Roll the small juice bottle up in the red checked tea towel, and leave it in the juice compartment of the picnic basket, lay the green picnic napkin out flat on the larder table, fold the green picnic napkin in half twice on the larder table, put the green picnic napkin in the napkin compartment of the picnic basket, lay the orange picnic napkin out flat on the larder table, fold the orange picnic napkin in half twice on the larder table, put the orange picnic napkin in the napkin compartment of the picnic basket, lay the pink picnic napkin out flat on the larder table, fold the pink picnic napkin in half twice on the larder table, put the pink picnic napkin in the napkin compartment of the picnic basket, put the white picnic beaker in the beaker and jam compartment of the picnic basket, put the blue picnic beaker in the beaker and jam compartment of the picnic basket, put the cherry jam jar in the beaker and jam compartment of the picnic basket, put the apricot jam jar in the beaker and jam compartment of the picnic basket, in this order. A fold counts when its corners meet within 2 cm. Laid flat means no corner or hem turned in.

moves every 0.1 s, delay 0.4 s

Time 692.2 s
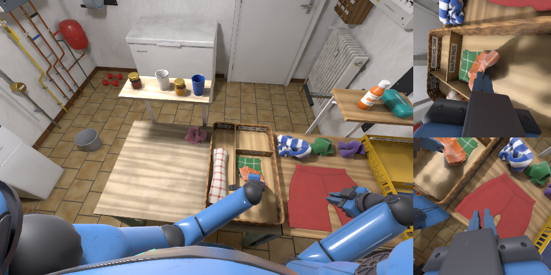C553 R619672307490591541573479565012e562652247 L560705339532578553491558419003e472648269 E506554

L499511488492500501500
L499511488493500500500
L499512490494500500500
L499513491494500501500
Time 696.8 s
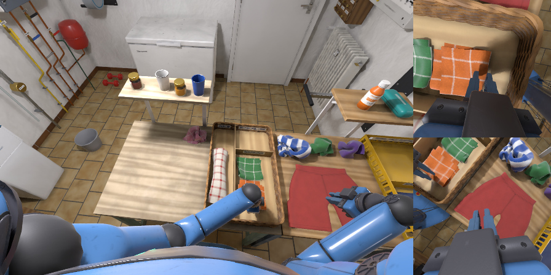C553 R619672307490591541573479565012e562652247 L557718312527596506489510401017e472648269 E506554

L500491499
L500491499
L500493500
L499495500
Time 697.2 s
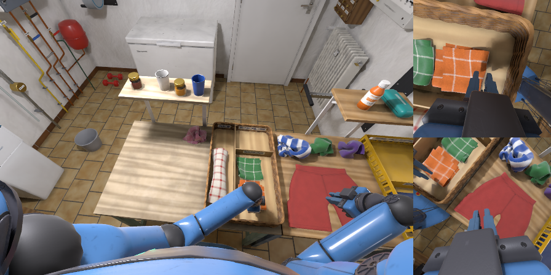C553 R619672307490591541573479565012e562652247 L557714312527596505489509401017e472648269 E506554

L499497500
L500499500
hold
hold
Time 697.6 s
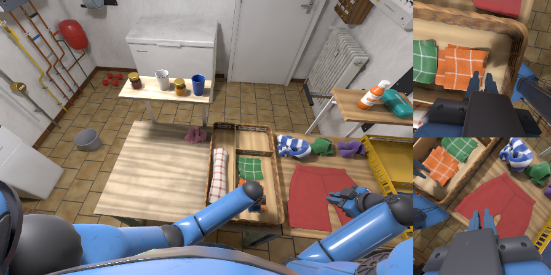C553 R619672307490591541573479565012e562652247 L556710312527596505489509401017e471648269 E506554

hold
L500499500
L499497501501500500500
L497490504503500500500
L495484508505500500500
L492478512508500500500
L488473515510499499500
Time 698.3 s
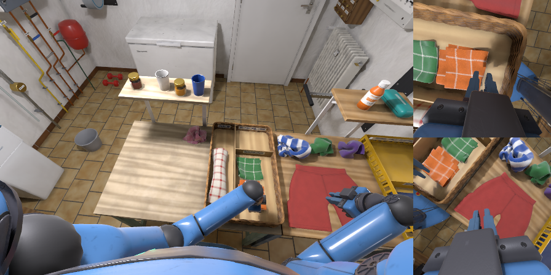C553 R619672307490591541573479565012e562652247 L556710312527596506489509401017e471648268 E506554

L482475517510497498500
L476480519510496498500
L472485522510494498500
L469490523510492498500
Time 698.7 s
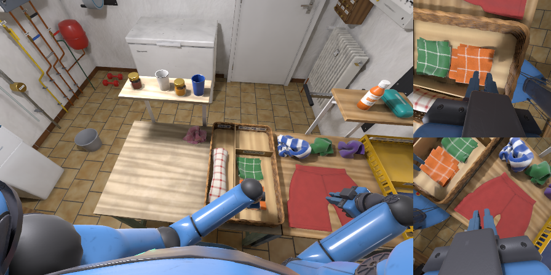C553 R619672307490591541573479565012e562652247 L554702316528595515489518402017e469649267 E506554

L468492522509492498500
L467492521509492497500
L466492522509491497500
L466492522509491498500
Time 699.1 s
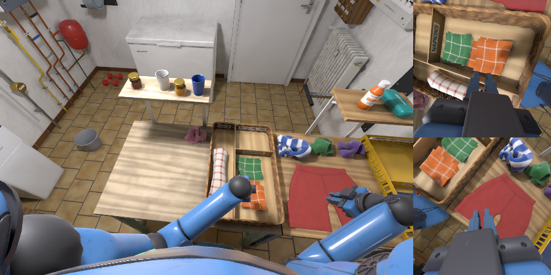C553 R619672307490591541573479565012e562652247 L543693325529590531498533406017e461651263 E506554

L466491523509491498500
L466491523509491497500
L469492520507491496500
L472494517505490495500
